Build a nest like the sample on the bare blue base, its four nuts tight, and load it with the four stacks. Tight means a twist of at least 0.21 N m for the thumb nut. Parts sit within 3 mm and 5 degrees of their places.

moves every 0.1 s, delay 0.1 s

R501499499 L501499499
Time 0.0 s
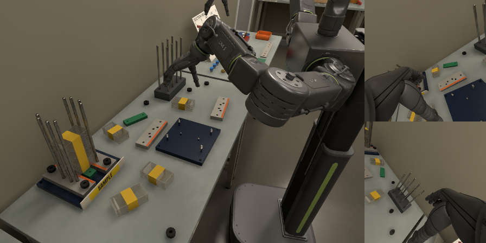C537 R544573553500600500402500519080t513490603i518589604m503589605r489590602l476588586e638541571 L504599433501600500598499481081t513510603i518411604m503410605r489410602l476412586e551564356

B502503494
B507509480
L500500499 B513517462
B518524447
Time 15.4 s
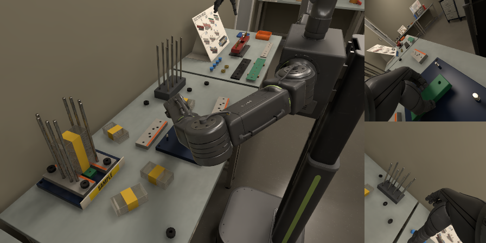C537 R554573560500600500409500542080t513490603i518589604m503589605r489590602l476588586e650540555 L514659443499600500450500413028t512483604i517442605m504442605r489443602l477447592e519593356

L500499500500500501500
hold
L499500501501499502500
L498501501502499502500
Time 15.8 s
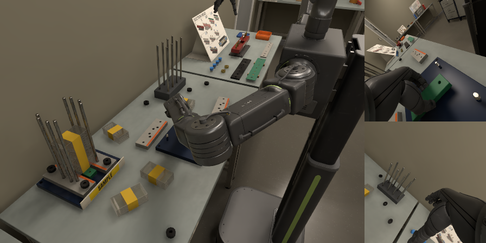C537 R554573560500600500409500542080t513490603i518589604m503589605r489590602l476588586e650540555 L513659443499600500450499413028t513483604i517442605m504442605r489443602l477447592e519593356

L498501501502499502500
hold
hold
hold
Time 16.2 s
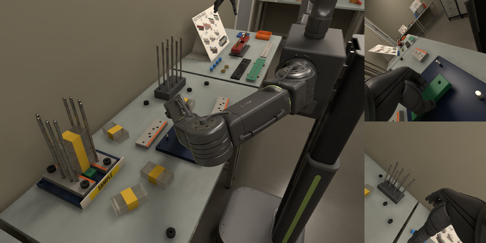C537 R554573560500600500409500542080t513490603i518589604m503589605r489590602l476588586e650540555 L512660443497600502451500413028t513483604i517442605m504442605r489443602l477447592e519593356

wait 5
L500500499
L500501499501501500500
hold
L500502500
L500503500
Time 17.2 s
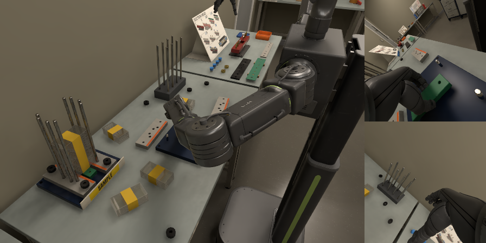C537 R554573560500600500409500542080t513490603i518589604m503589605r489590602l476588586e650540555 L512660443497600503451501413028t513483604i517442605m504442605r489443602l477447592e519593356

L500504499
L500504499
L500505499t501471490i500518494r501504499
L500505500
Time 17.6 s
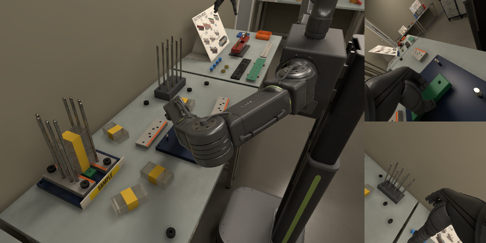C537 R554573560500600500409500542080t513490603i518589604m503589605r489590602l476588586e650540555 L512661443497600503451501413028t513483604i517442605m504442605r489443602l477447592e519594356

L501503500
L501501500500500501500
hold
hold
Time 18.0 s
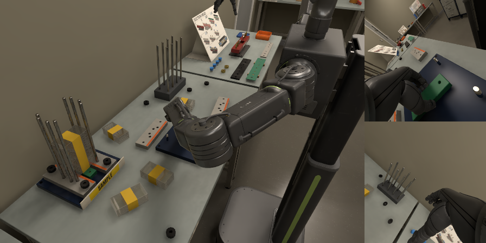C537 R554573560500600500409500542080t513490603i518589604m503589605r489590602l476588586e650540555 L512663443496600503451500413028t513483604i517442605m504442605r490443602l477447592e519594356

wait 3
L500501500
L501502499
L501503499
L500503499
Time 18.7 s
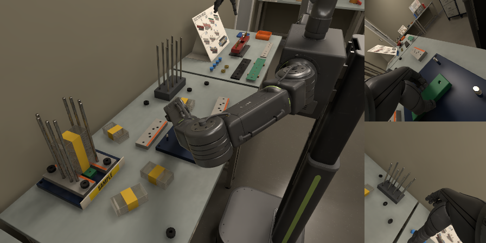C537 R554573560500600500409500542080t513490603i518589604m503589605r489590602l476588586e650540555 L512663443496600503451500413028t513483604i517442605m504442605r490444602l477447592e519594356

L500503500
L500504500
hold
hold
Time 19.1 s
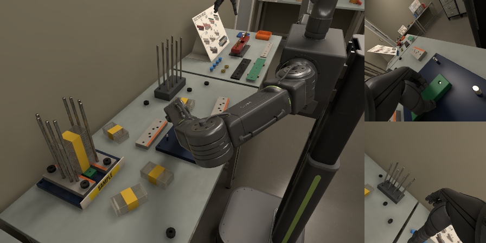C537 R555573560500600500409500542080t513490603i518589604m503589605r489590602l476588586e650540555 L512663443496600503451500413028t513483604i517442605m504442605r490444602l477447592e519595356

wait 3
L500503499t500484497i500509498m500504499r500502500
L500502499t500499500i500501500m500501500r500501500
L500501499t500501500i500499500m500499500r500499500l500499500
L500500499t500501500i500498500m500498500r500498500l500498500
Lt500501500i500498500m500498500r500497500l500497500
